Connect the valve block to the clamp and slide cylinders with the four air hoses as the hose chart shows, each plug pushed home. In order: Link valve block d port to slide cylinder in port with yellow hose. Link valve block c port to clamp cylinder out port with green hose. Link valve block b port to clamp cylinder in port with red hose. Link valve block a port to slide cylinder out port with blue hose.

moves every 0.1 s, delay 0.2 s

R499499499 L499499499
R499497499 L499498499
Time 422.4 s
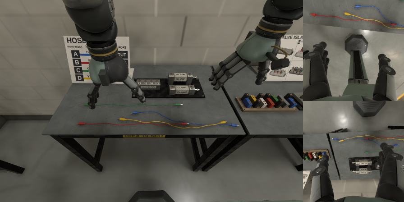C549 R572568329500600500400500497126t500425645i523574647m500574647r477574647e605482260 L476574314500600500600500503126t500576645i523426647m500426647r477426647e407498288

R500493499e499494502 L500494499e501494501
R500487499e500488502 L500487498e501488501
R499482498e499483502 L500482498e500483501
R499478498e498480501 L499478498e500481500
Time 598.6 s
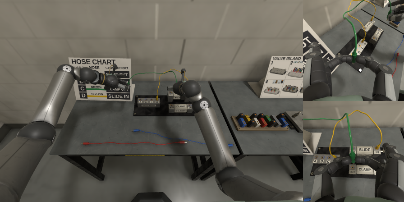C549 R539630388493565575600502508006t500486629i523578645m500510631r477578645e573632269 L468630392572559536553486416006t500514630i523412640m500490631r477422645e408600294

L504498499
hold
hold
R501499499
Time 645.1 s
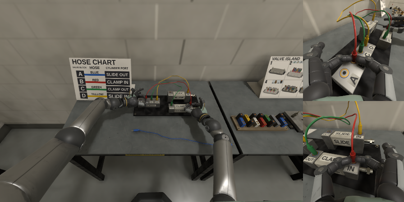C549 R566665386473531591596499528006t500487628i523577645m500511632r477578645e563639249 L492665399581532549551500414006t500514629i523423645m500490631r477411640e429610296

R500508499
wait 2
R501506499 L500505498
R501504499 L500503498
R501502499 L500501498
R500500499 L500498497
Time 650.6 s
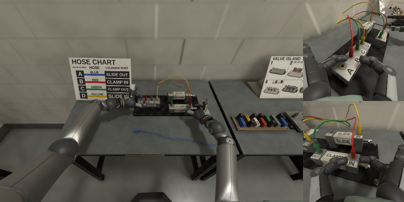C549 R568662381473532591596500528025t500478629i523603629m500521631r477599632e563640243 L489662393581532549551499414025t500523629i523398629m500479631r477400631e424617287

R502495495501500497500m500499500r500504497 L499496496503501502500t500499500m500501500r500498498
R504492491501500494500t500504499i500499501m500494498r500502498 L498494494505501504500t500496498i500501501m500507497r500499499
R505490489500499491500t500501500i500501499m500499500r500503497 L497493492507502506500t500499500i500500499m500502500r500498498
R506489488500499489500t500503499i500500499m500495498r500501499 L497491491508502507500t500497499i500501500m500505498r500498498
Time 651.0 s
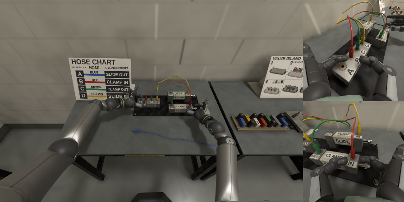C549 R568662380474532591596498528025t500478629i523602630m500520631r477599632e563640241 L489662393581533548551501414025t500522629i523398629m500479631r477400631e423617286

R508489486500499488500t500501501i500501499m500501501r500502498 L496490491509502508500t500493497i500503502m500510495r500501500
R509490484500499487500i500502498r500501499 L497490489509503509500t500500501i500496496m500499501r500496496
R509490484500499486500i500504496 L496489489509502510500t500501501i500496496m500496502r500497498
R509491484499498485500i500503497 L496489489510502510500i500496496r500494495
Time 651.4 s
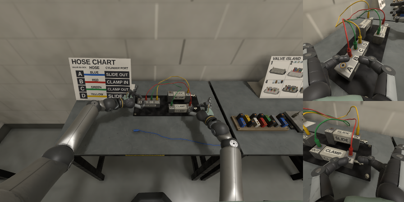C549 R571658375478536591594483529019t500480628i523600632m500517629r477602630e565640236 L488659390579535550547517414016t500519628i523402633m500485628r477402633e419620280

R509493485498498486500i500503497 L495490489509502510500i500496496r500496496
R509494486498498486500i500502498 L496490489509501511500i500496496
R509493486498498486500 L496490489509501511500i500496497r500499499
R509493486497498486500 L496491488508501511500
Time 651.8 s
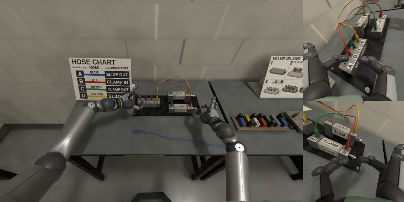C549 R575654369484541590587463532020t500480629i523600631m500518631r477602629e568640230 L486655386575540553541536416020t500520629i523403634m500482630r477399630e413622275

R509495487497497486500 L496491488508500511500
R509496487497497486500 L496493488508499511500i500496496
R509497487496497487500 L496493488508499512500
R509497487496497487500 L496494487507499512500i500496497
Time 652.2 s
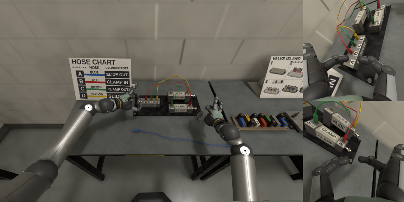C549 R579652363490547588577448536020t500480629i523600632m500518631r477602629e573639225 L484651381568545557533551420020t500520629i523401632m500482630r477398629e408623269

R509499486495497486500 L497495486506498512500
R509499486495497486500 L498497484506498513500
R509500486495497487500 L498498484505497513500i500499499
R509501486494497487500 L498499483504496512500
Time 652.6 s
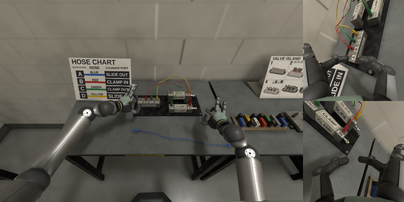C549 R583651358496553585563436543020t500480629i523600632m500518631r477602629e578638221 L482649376559550564524564427020t500520629i523399631m500482630r477398629e404624263

R510501487494497487500 L498501482502495513500
R510502487494497487500 L498503480501495513500
R510502487494497487500 L498503480500494511500
R510502487493496488500 L498503480498494511500
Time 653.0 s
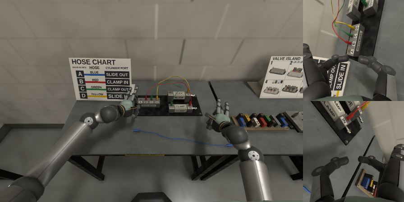C549 R587652352504560580547428551020t500480629i523600632m500518631r477602629e584636218 L480649370545556570514573433021t500520629i523397629m500482630r477398629e402625258

R511502486493496488500 L499503481497494511500
R511502486493497488500 L499505481496493511500
R511503486492497488500 L499506482494492510500
R511504487491497488500 L499505484493493509500
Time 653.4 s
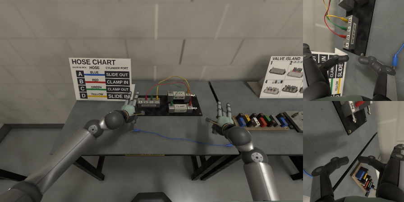C549 R593654346513566574527426562020t500480629i523600632m500518631r477602629e590633216 L479651361526565572506573432021t500520629i523398629m500482630r477398629e402626256

R511504487492497489500 L499506487492493509500
R510504487492497489500 L500507489491493509500
R510505487491497489500 L500508490490493509500
R511505487490497490500 L499508491489494508500
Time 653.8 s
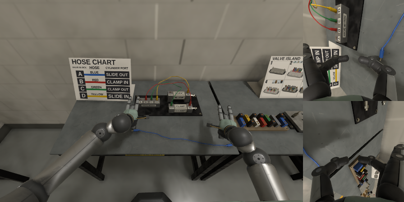C549 R598656340522572566511431571020t500480629i523600632m500518631r477602629e598629214 L478654354508574567504566425021t500520629i523398629m500482630r477398629e407628257

R510506487489498490500 L499509492489494508500
R510506487489499490500 L500511492489494508500
R510507488489499491500 L500510494489495508500
R509508488488499492500 L499510494489495507500
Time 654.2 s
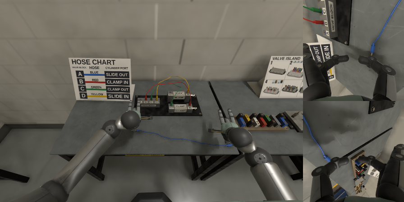C549 R602659335531577556498442581020t500480629i523599632m500518631r477602629e607625216 L478658350493584554504554416021t500520629i523398629m500482630r477398629e421633258

R509508487487500493500 L499511495489495507500
R508509487487500494500 L499511496489495507500
R508511488487501494500 L500511495489495507500
R509512489487501495500 L500510495489496507500
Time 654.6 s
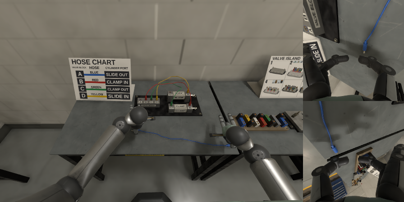C549 R607663329541581542490458590020t500480629i523599632m500518631r477602629e608624218 L477664347479590538505539408021t500520629i523398629m500482630r477398629e431634261

R508512491488502497500 L500509497490496507500
R506512492489502497500 L499509498491496506500
R505509494491502498500 L499507498493497505500
R504506495493502499500 L499505498494497504500
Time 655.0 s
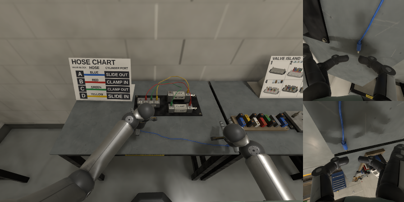C549 R611668325547584527489475596020t500480629i523599632m500518631r477602629e605627222 L477668345469592522508526404021t500520629i523398629m500482630r477398629e440633266

R501503496 L499502499
hold
L499499498500500500500
hold
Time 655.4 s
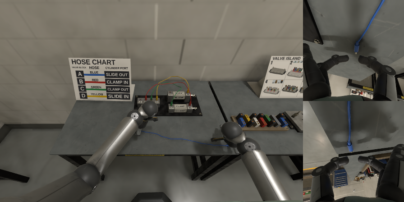C549 R614672322549586515491487599020t500480629i523599632m500518631r477602629e603629225 L477671344461592511511516402021t500520629i523398629m500482630r477398629e444631269

L499501499
R498502499 L499505499
R496505498499499499500 L499508498499499500500
R496506498499498499500 L498508497
